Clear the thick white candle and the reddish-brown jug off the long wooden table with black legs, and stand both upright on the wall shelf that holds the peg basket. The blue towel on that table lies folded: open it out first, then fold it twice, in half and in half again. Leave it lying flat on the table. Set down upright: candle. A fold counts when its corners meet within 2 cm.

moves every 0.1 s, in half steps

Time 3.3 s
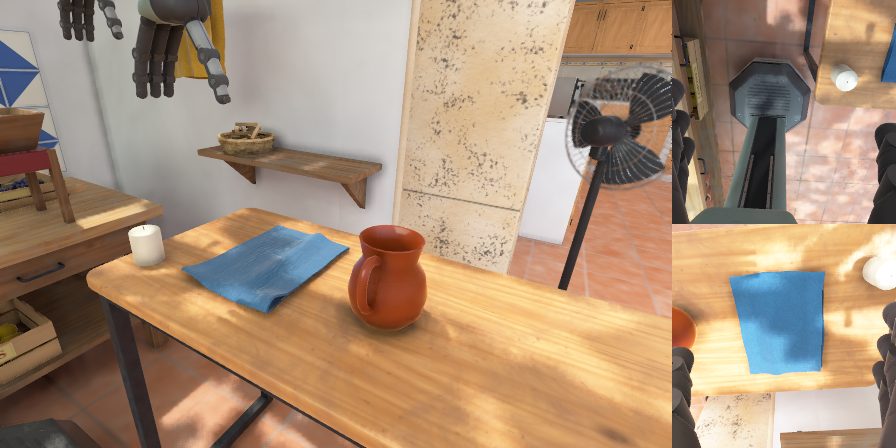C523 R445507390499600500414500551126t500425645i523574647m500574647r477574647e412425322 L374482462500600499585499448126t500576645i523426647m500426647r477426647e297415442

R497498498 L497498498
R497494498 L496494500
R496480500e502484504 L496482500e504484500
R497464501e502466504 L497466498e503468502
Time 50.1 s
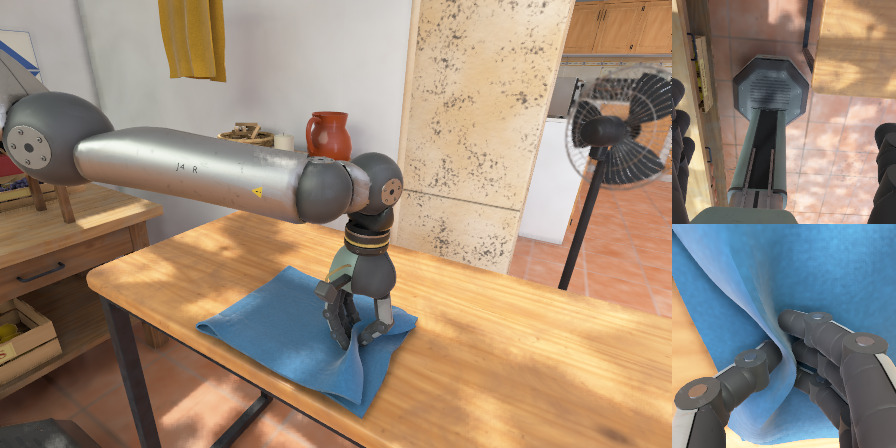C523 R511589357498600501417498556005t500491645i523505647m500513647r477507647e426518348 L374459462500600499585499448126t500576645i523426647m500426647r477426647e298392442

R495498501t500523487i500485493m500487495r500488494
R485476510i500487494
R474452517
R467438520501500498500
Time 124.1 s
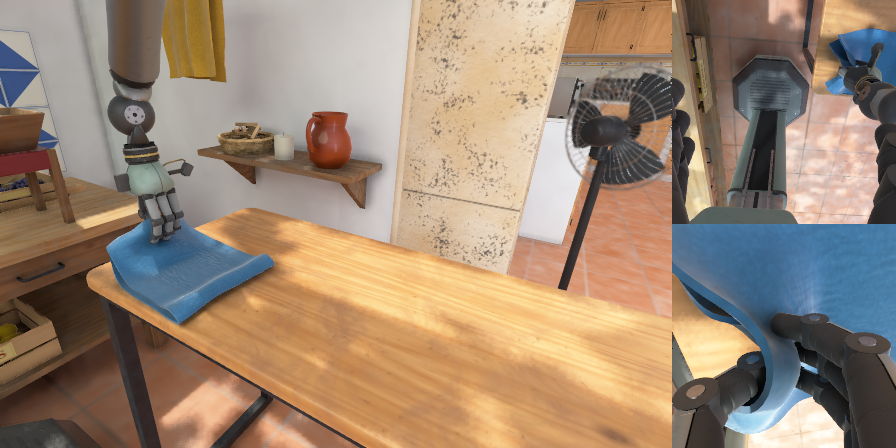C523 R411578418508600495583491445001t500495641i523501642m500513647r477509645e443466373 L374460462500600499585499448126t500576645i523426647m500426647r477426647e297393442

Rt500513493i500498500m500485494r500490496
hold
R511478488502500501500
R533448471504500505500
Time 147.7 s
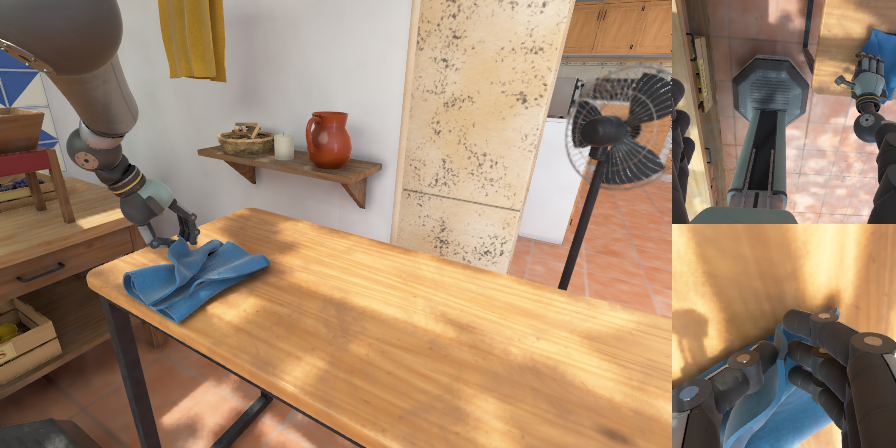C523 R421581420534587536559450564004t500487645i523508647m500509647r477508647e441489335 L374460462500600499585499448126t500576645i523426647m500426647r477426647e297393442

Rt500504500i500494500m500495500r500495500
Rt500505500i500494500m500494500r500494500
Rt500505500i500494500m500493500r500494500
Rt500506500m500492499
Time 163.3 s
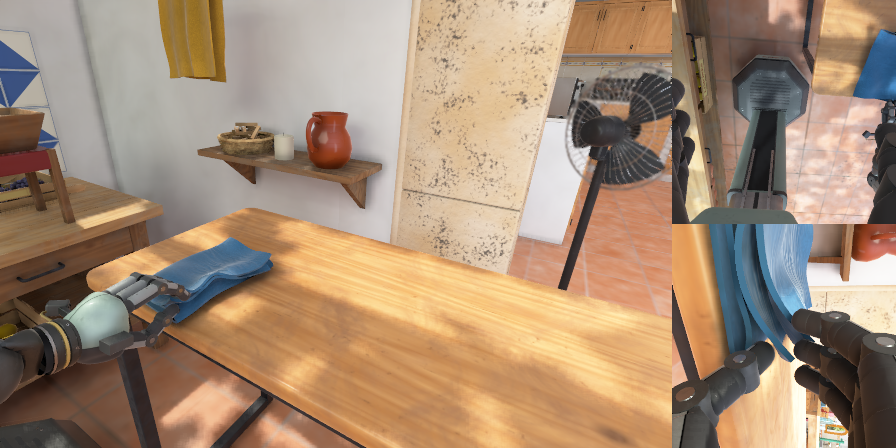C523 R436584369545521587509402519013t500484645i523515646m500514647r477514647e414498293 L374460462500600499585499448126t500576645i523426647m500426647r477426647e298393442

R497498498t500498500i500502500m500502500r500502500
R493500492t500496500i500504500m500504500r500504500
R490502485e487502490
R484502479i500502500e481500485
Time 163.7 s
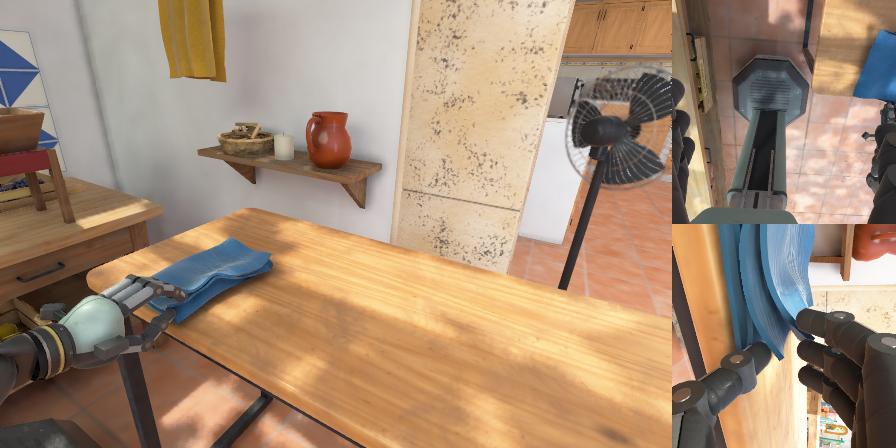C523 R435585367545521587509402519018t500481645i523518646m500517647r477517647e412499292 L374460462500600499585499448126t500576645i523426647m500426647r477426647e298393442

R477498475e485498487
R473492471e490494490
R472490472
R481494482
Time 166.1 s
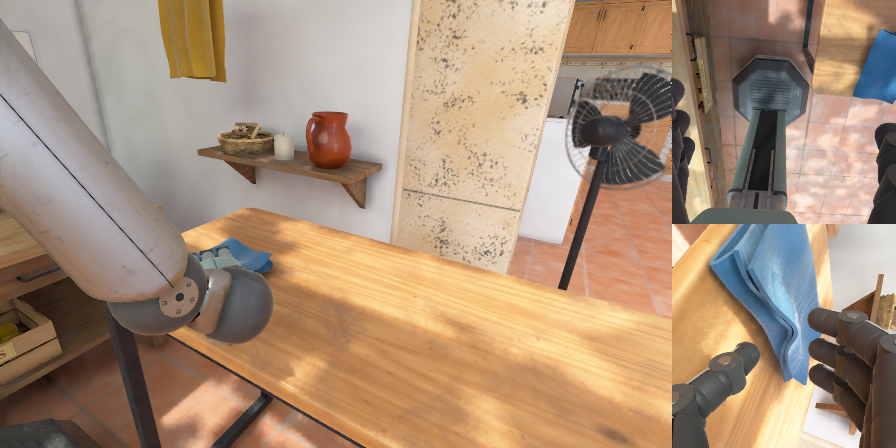C523 R452578371459543580478410537034t500473645i523525647m500525647r477525647e432479307 L374460462500600499585499448126t500576645i523426647m500426647r477426647e297393442

R507500536494478499500
R499498534494482499500
R495498532494484499500
R494498531496486500500
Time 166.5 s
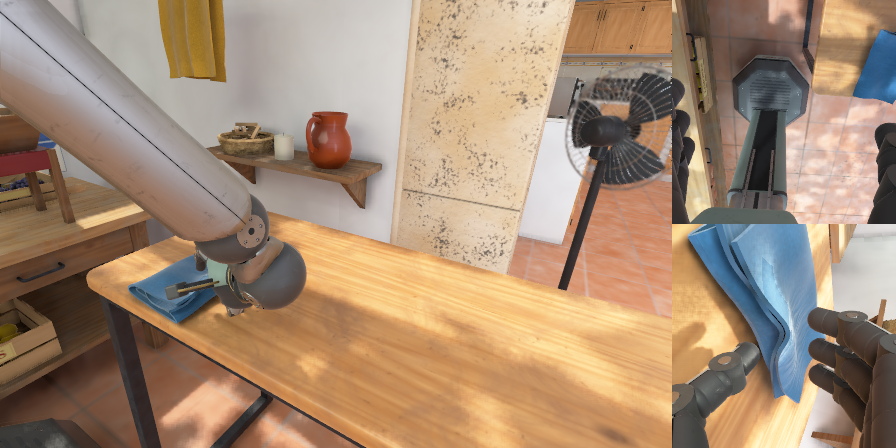C523 R453579380447546571472411536034t500473645i523525647m500525647r477525647e434480311 L374460462500600499585499448126t500576645i523426647m500426647r477426647e297393442

R493498524496490500500
R494496510
hold
R495498497
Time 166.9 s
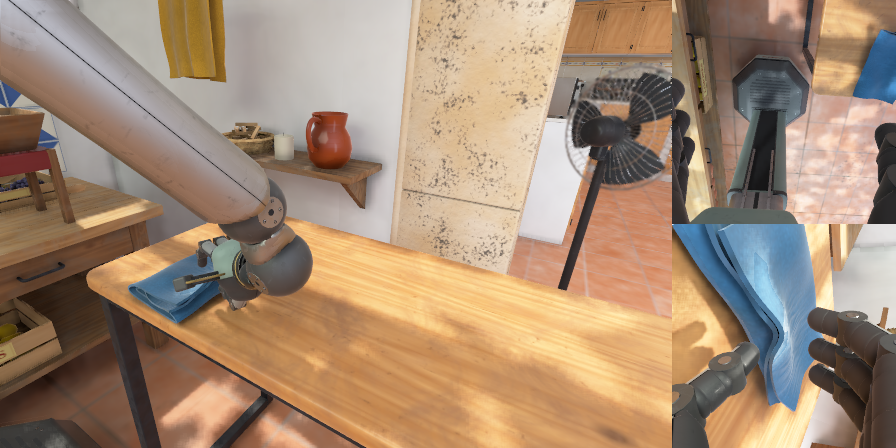C523 R453579382445547569471412537034t500473645i523525647m500525647r477525647e435482314 L374460462500600499585499448126t500576645i523426647m500426647r477426647e297393442

hold
R496498500
R495498501
R488502509
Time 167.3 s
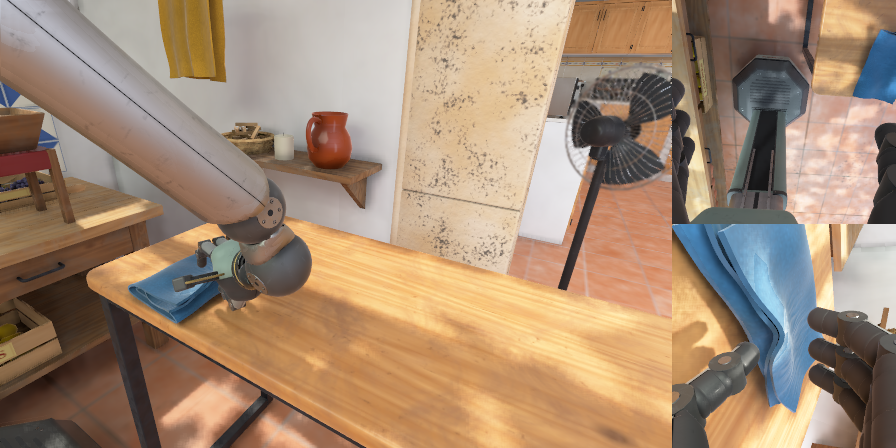C523 R453579383445547569471412537034t500473645i523525647m500525647r477525647e435482314 L374460462500600499585499448126t500576645i523426647m500426647r477426647e297393442

R480508518
R477508524
R476504525
R477500524
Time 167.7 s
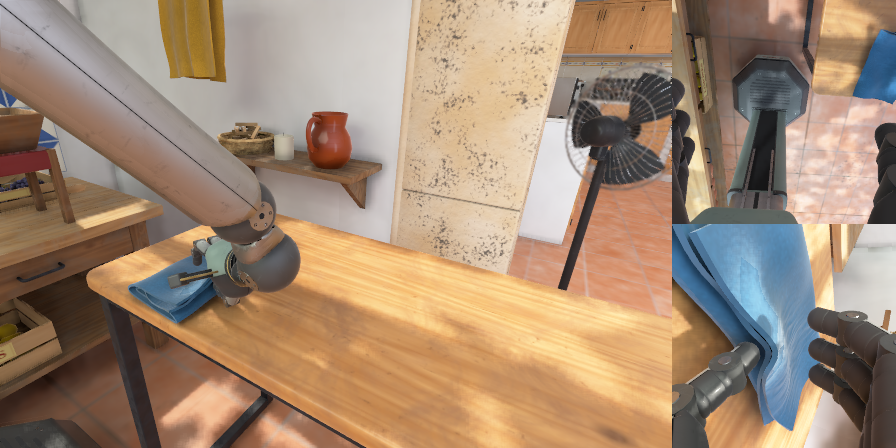C523 R448581388445547569471412537034t500473645i523525647m500525647r477525647e435483314 L374460462500600499585499448126t500576645i523426647m500426647r477426647e297393442

R477500524
R488498525
R499496525
R511496525
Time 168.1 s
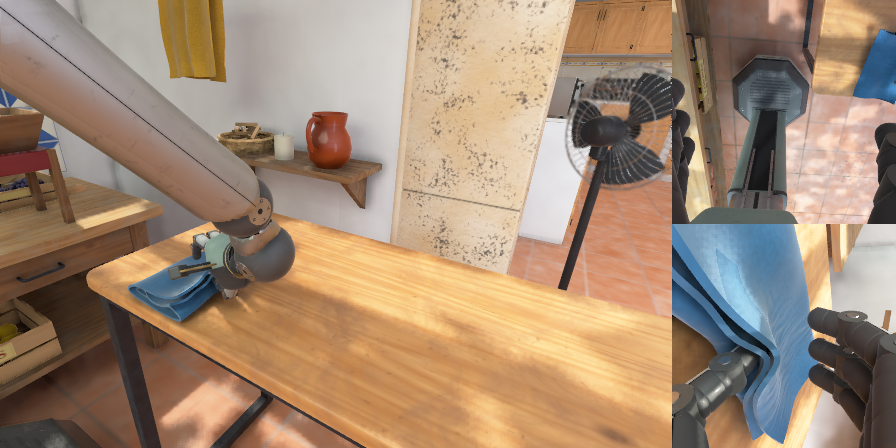C523 R447581393445547569471412537034t500473645i523525647m500525647r477525647e435484315 L374460462500600499585499448126t500576645i523426647m500426647r477426647e297393442

R518496524
R520496525
R520496525
R520496521
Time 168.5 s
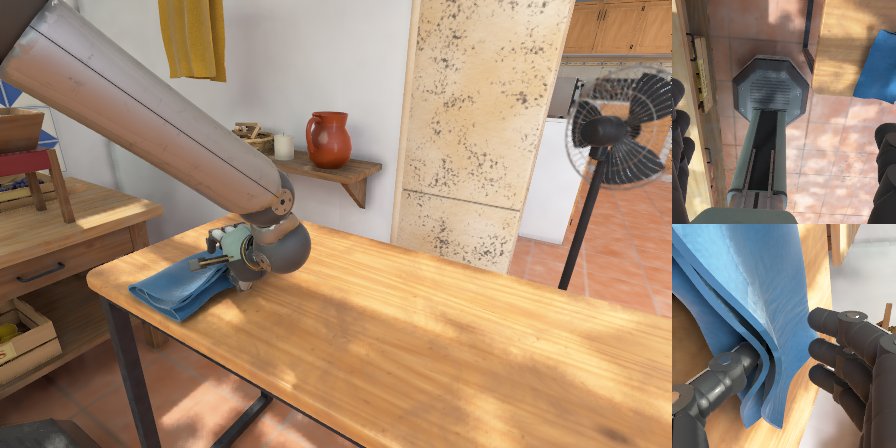C523 R452581399445547569471412537034t500473645i523525647m500525647r477525647e436488320 L374460462500600499585499448126t500576645i523426647m500426647r477426647e297393442

R518494520
R511496513
R501498505500498500500
R497498498
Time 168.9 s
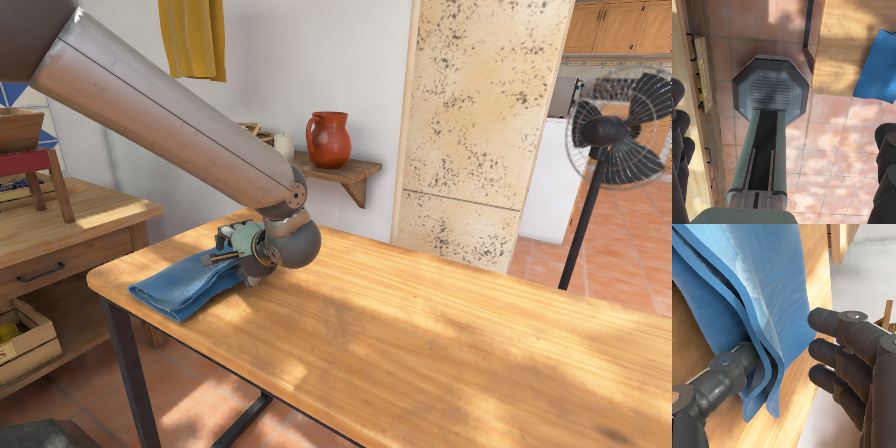C523 R455580401445547569470412537034t500473645i523525647m500525647r477525647e437490325 L374460462500600499585499448126t500576645i523426647m500426647r477426647e297393442

R497496498500500500500
hold
hold
R502498508
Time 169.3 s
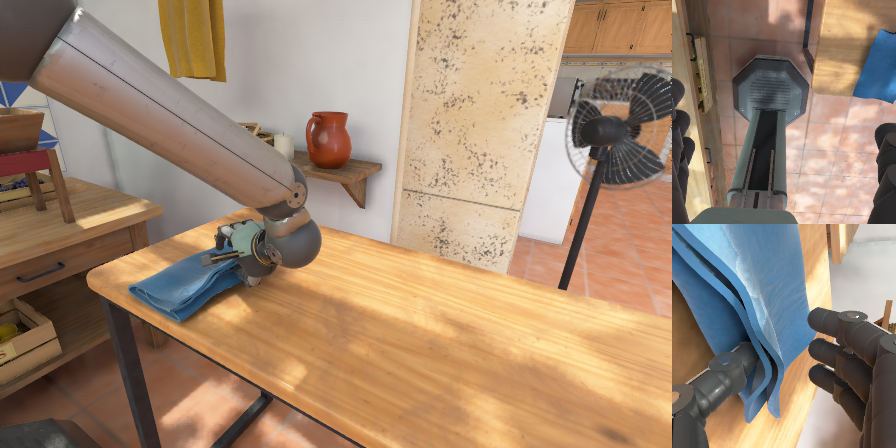C523 R455580401445547569471412537034t500473645i523525647m500525647r477525647e437490325 L374460462500600499585499448126t500576645i523426647m500426647r477426647e297393442

R508498518
R512498523
R515498522
R513496521
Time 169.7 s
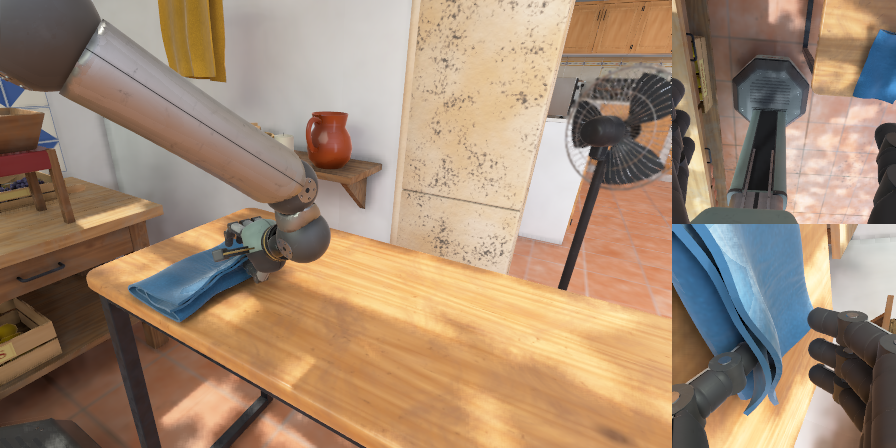C523 R458581406445547569471412537034t500473645i523525647m500525647r477525647e438492331 L374460462500600499585499448126t500576645i523426647m500426647r477426647e297393442

R513496521
R514496520
R514494520
R506496513
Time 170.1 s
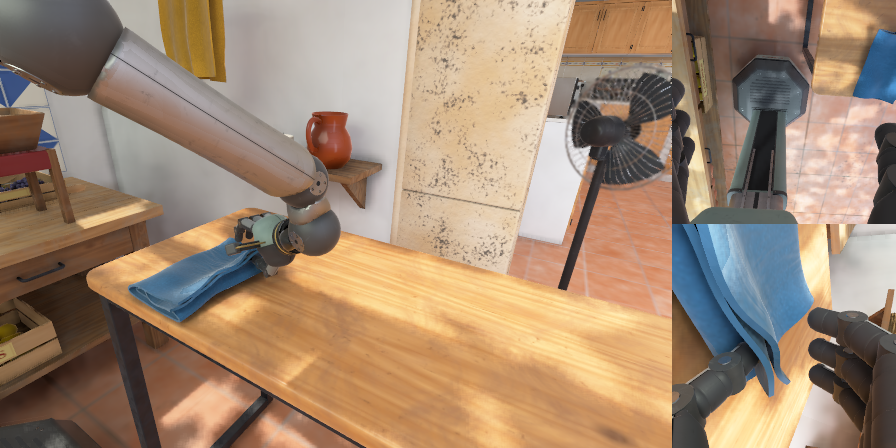C523 R462580410444547569471412537034t500473645i523525647m500525647r477525647e439493337 L374460462500600499585499448126t500576645i523426647m500426647r477426647e297393442

hold
R498498499
hold
R496496500
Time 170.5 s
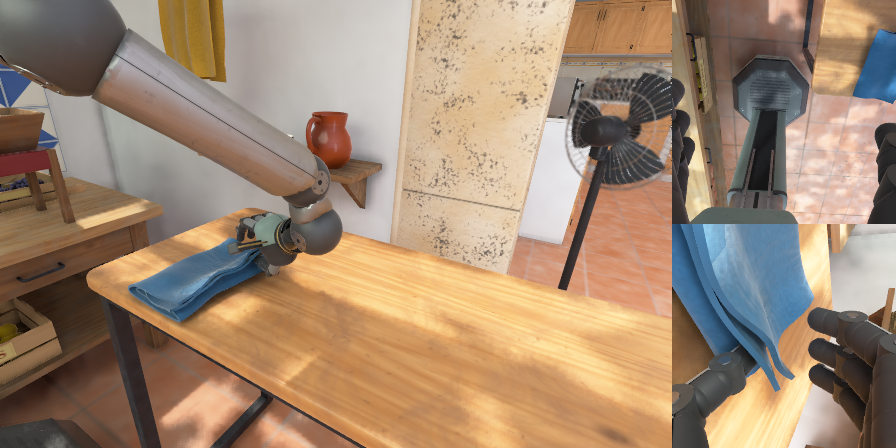C523 R462580411445547569471412537034t500473645i523525647m500525647r477525647e440493338 L374460462500600499585499448126t500576645i523426647m500426647r477426647e297393442

hold
hold
hold
R501498510
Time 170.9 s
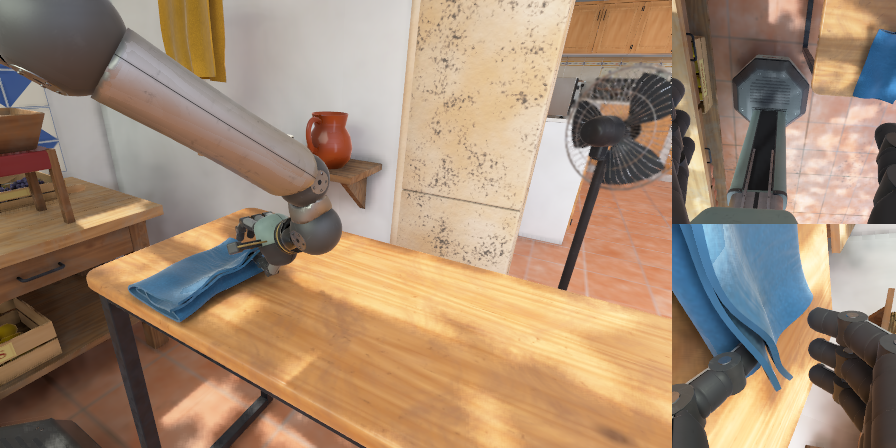C523 R462580411445547569471412537034t500473645i523525647m500525647r477525647e440493338 L374460462500600499585499448126t500576645i523426647m500426647r477426647e297393442

R509500521
R510500527
R510498527
R512498528
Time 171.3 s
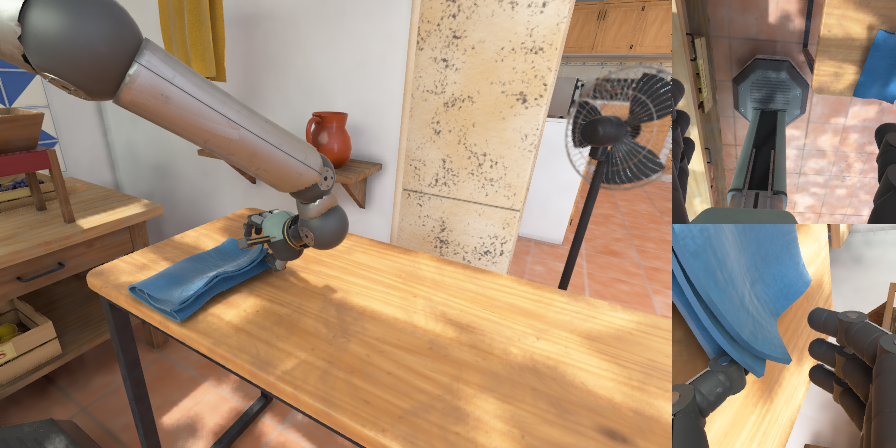C523 R465581417444547569471412537034t500473645i523525647m500525647r477525647e440494345 L374460462500600499585499448126t500576645i523426647m500426647r477426647e297393442

R512498528
R512492523498500496500
R513484517492502493500
R513466505482502487500
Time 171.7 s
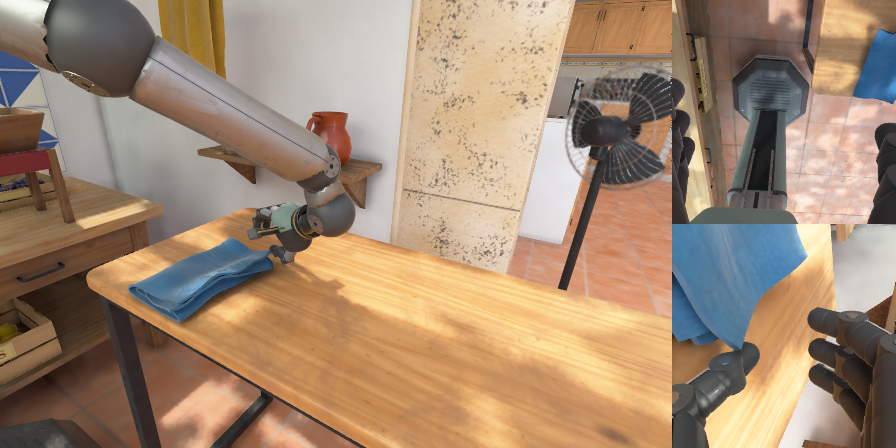C523 R468580421446550568469413539034t500473645i523525647m500525647r477525647e440494351 L374460462500600499585499448126t500576645i523426647m500426647r477426647e297393442

R510454494476500482500
R504456486474498478500
R495466485472498477500
R489476487472496477500
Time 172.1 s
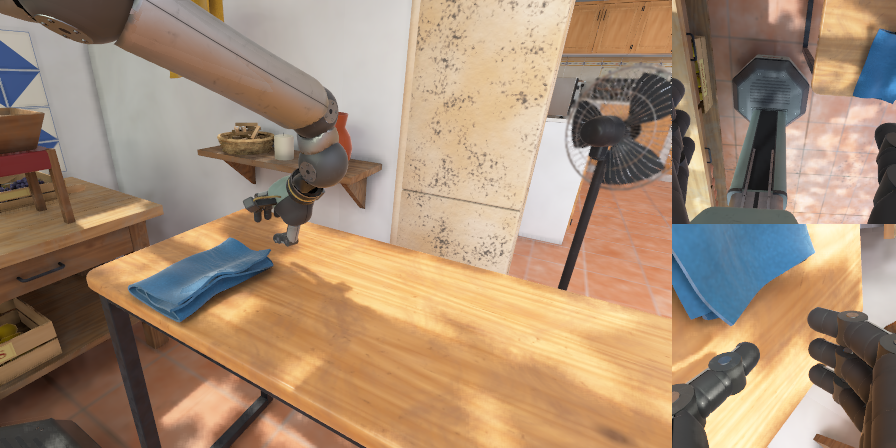C523 R470572419457572554454431556034t500473645i523525647m500525647r477525647e443482342 L374460462500600499585499448126t500576645i523426647m500426647r477426647e297393442

R485484489474494478500
R483490490473494479500
R481492489473494479500
R482492487474494478500
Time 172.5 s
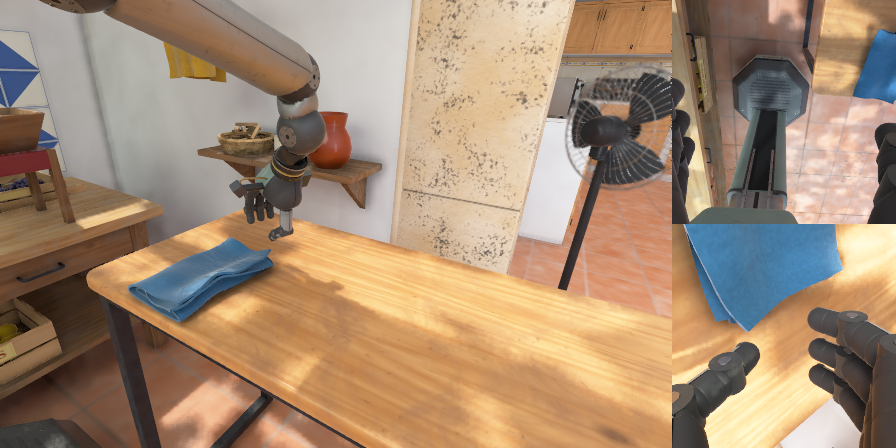C523 R467570416466586539443448564034t500473645i523525647m500525647r477525647e444476338 L374460462500600499585499448126t500576645i523426647m500426647r477426647e297393442

R480492486474496478500
R479492488474496478500
R481492489475494479500
R488494493485496487500
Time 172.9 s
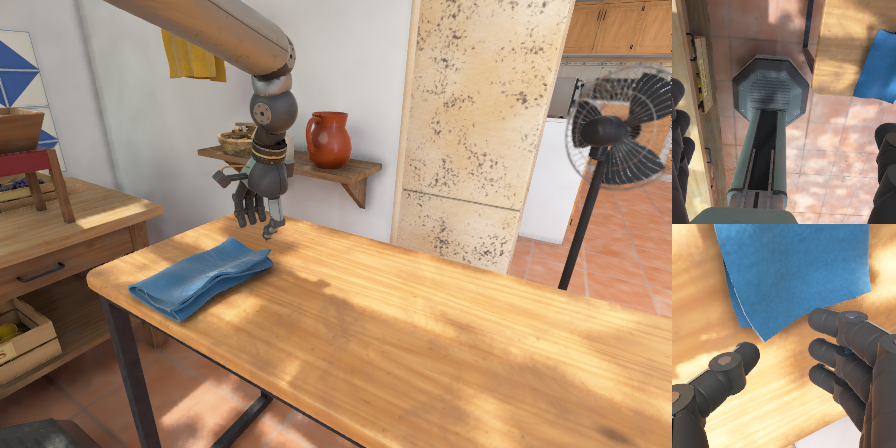C523 R464569413481596519433473570034t500473645i523525647m500525647r477525647e444473338 L374460462500600499585499448126t500576645i523426647m500426647r477426647e297393442

hold
hold
hold
R506518485498488496500
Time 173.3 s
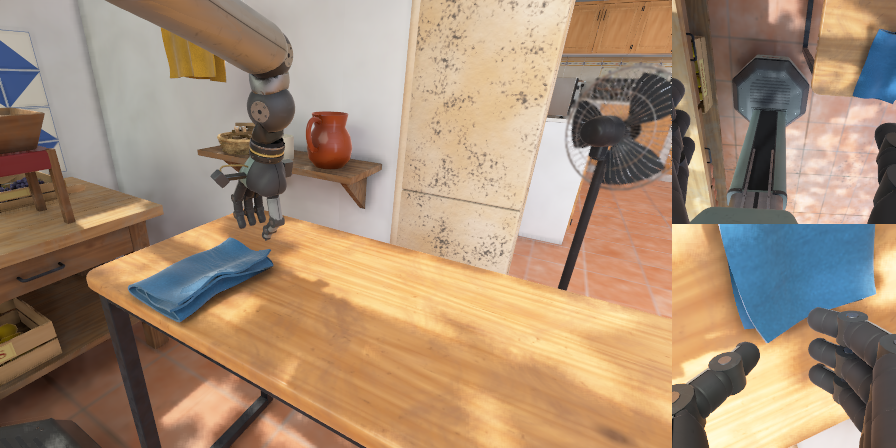C523 R464570413482597518432475569034t500473645i523525647m500525647r477525647e444473338 L374460462500600499585499448126t500576645i523426647m500426647r477426647e297393442

R516540472493476492500
R518548469492474491500
R517546471492478493500
R512538479496486495500
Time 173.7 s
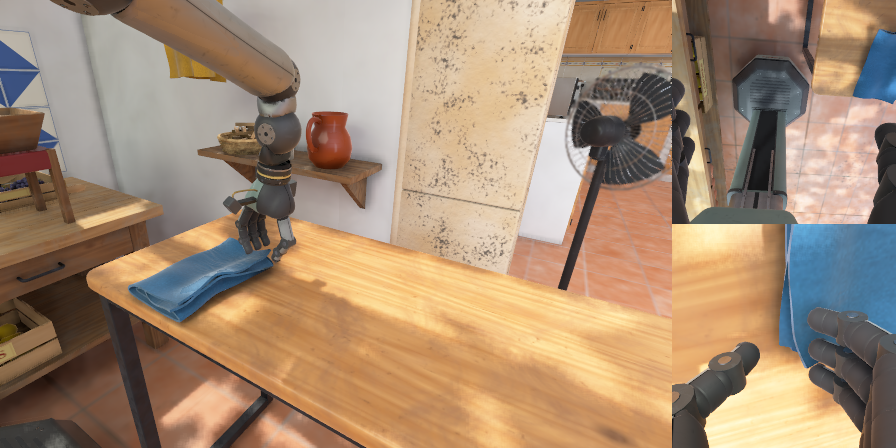C523 R469580406485598510420482557034t500473645i523525647m500525647r477525647e444476342 L374460462500600499585499448126t500576645i523426647m500426647r477426647e297393442

R506530490
R504528493
R503526495
R500516496
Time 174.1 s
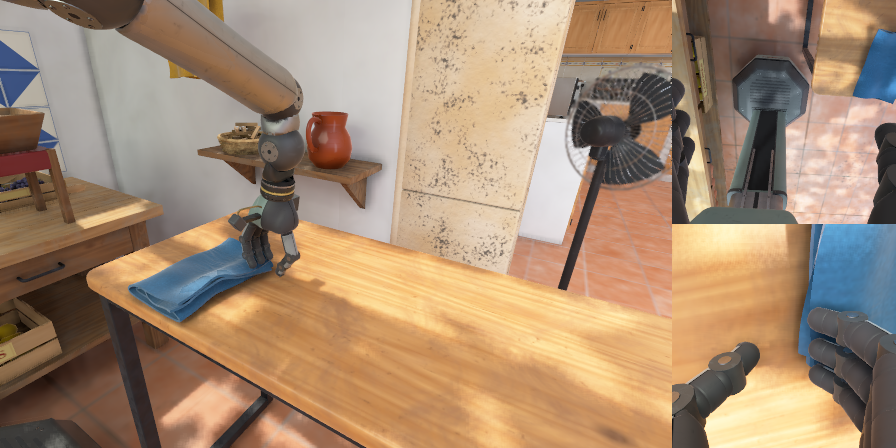C523 R470586405485598510419482557034t500473645i523525647m500525647r477525647e444478344 L374460462500600499585499448126t500576645i523426647m500426647r477426647e297393442

R499500497
R498470499
R496444502
R495432504
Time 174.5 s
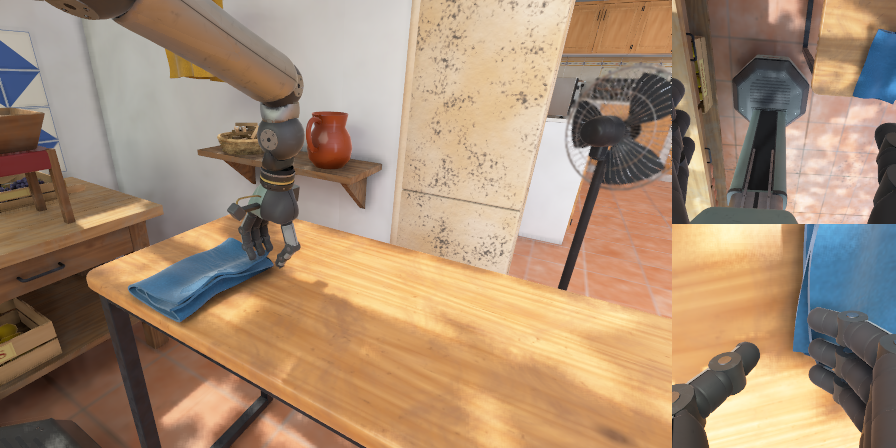C523 R470580405486598510419483557034t500473645i523525647m500525647r477525647e444476342 L374460462500600499585499448126t500576645i523426647m500426647r477426647e297393442

R495438504
R496462502
hold
R498496499
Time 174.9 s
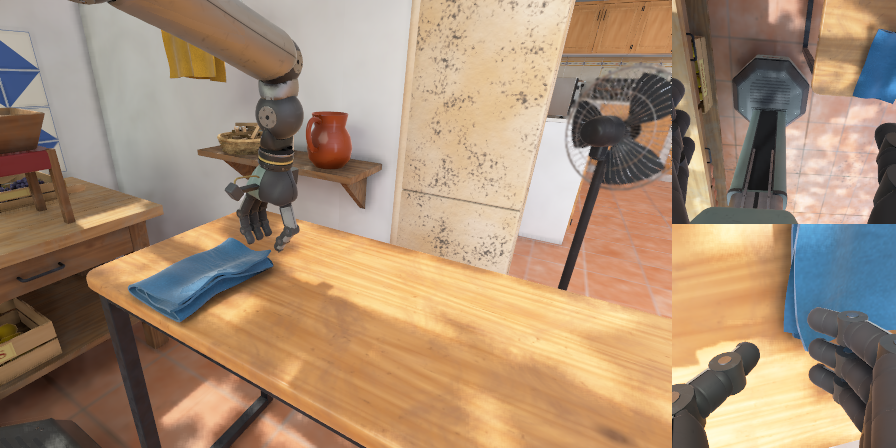C523 R470573406486598510419483557034t500473645i523525647m500525647r477525647e444474340 L374460462500600499585499448126t500576645i523426647m500426647r477426647e297393442

hold
hold
hold
hold
